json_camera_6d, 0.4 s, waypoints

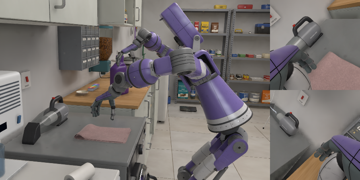R -56 -158 1715, -9 98 19, -98 -6 -17, 84, tips 15 -3 125, 21 96 125, 3 96 126, -12 97 122. L -147 123 1315, -7 97 24, 87 18 -46, 71, tips 15 -4 124, 21 -90 125, 4 -90 125, -12 -91 122. Camera 502, 2 -98 -21
{"right": {"position": [-0.056, -0.158, 1.715], "rotation": [0.156, 0.198, -0.968, -0.984, -0.056, -0.170], "gripper": 0.084, "thumb": [0.015, -0.003, 0.125], "index": [0.021, 0.096, 0.125], "middle": [0.003, 0.096, 0.126], "ring": [-0.012, 0.097, 0.122]}, "left": {"position": [-0.147, 0.123, 1.315], "rotation": [0.486, -0.173, 0.857, 0.871, 0.175, -0.458], "gripper": 0.071, "thumb": [0.015, -0.004, 0.124], "index": [0.021, -0.090, 0.125], "middle": [0.004, -0.090, 0.125], "ring": [-0.012, -0.091, 0.122]}}

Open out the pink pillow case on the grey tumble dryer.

{"right": {"position": [-0.055, -0.080, 1.647], "rotation": [0.314, 0.193, -0.930, -0.941, -0.070, -0.332], "gripper": 0.085, "thumb": [0.015, -0.003, 0.125], "index": [0.021, 0.096, 0.126], "middle": [0.003, 0.096, 0.126], "ring": [-0.012, 0.097, 0.122]}, "left": {"position": [-0.173, 0.155, 1.351], "rotation": [0.486, -0.172, 0.857, 0.858, 0.277, -0.431], "gripper": 0.071, "thumb": [0.015, -0.004, 0.124], "index": [0.021, -0.090, 0.125], "middle": [0.004, -0.089, 0.125], "ring": [-0.012, -0.091, 0.122]}}
